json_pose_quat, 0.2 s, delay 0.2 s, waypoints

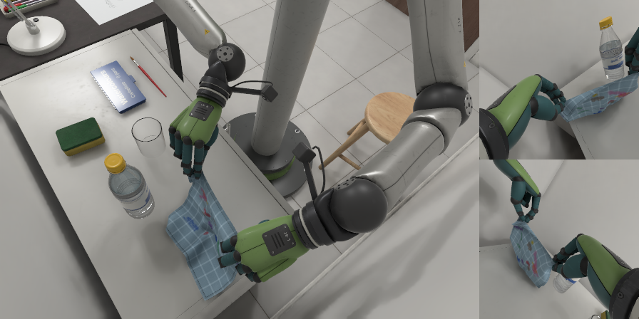R 593 215 132, 48 24 -84, 79 30 53, 0, tips 15 39 125, 24 48 125, 7 48 126, -10 43 56, -22 42 51. L 644 384 142, 23 -24 -94, -91 28 -29, 0, tips 16 -45 121, 23 -54 124, 6 -54 124, -10 -43 56, -22 -42 51. Camera 749 451 684, -38 -31 -87, -71 70 6
{"right": {"position": [0.593, 0.215, 0.132], "rotation": [0.138, 0.538, 0.796, 0.242], "gripper": 0.000, "thumb": [0.015, 0.039, 0.125], "index": [0.024, 0.048, 0.125], "middle": [0.007, 0.048, 0.126], "ring": [-0.010, 0.043, 0.056], "little": [-0.022, 0.042, 0.051]}, "left": {"position": [0.644, 0.384, 0.142], "rotation": [0.024, -0.575, 0.801, -0.166], "gripper": 0.000, "thumb": [0.016, -0.045, 0.121], "index": [0.023, -0.054, 0.124], "middle": [0.006, -0.054, 0.124], "ring": [-0.010, -0.043, 0.056], "little": [-0.022, -0.042, 0.051]}}

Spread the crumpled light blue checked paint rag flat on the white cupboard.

{"right": {"position": [0.547, 0.219, 0.093], "rotation": [0.136, 0.538, 0.797, 0.240], "thumb": [0.017, 0.057, 0.119], "index": [0.022, 0.042, 0.122], "middle": [0.005, 0.040, 0.122], "little": [-0.021, 0.041, 0.052]}, "left": {"position": [0.597, 0.387, 0.106], "rotation": [-0.024, -0.586, 0.803, -0.102], "gripper": 0.001, "thumb": [0.017, -0.049, 0.119], "index": [0.023, -0.053, 0.123], "middle": [0.006, -0.052, 0.122], "little": [-0.021, -0.040, 0.053]}}
